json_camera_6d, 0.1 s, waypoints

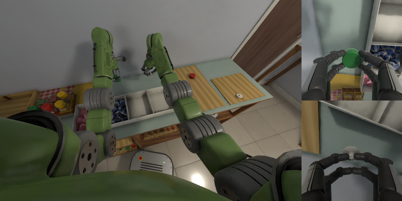R -11 -212 758, -13 37 92, -82 48 -31, 8, tips 18 -12 130, 18 12 130, -18 6 127, -18 -6 128. L -237 -163 696, -2 55 83, 30 80 -52, 30, tips 19 23 146, 18 -23 146, -18 -23 146, -18 23 146. Base. Head 9 57. Camera 663, 0 -54 -84
{"right": {"position": [-0.011, -0.212, 0.758], "rotation": [0.552, 0.799, -0.241, -0.824, 0.476, -0.307], "gripper": 0.008, "thumb": [0.018, -0.012, 0.130], "index": [0.018, 0.012, 0.130], "middle": [-0.018, 0.006, 0.127], "ring": [-0.018, -0.006, 0.128]}, "left": {"position": [-0.237, -0.163, 0.696], "rotation": [0.954, -0.243, 0.178, 0.301, 0.798, -0.522], "gripper": 0.030, "thumb": [0.019, 0.023, 0.146], "index": [0.018, -0.023, 0.146], "middle": [-0.018, -0.023, 0.146], "ring": [-0.018, 0.023, 0.146]}, "base": [0.000, 0.000, 0.000], "head": [0.151, 1.001]}

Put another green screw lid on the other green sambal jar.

{"right": {"position": [-0.015, -0.211, 0.756], "rotation": [0.555, 0.798, -0.237, -0.823, 0.484, -0.297], "gripper": 0.000, "thumb": [0.018, -0.005, 0.125], "index": [0.018, 0.000, 0.124], "middle": [-0.018, 0.000, 0.124], "ring": [-0.018, 0.000, 0.124]}, "left": {"position": [-0.240, -0.162, 0.695], "rotation": [0.956, -0.241, 0.168, 0.294, 0.798, -0.527], "gripper": 0.015, "thumb": [0.018, 0.016, 0.144], "index": [0.020, -0.011, 0.142], "middle": [-0.016, -0.012, 0.143], "ring": [-0.016, 0.012, 0.143]}, "base": [-0.020, 0.045, 0.014], "head": [0.154, 1.000]}
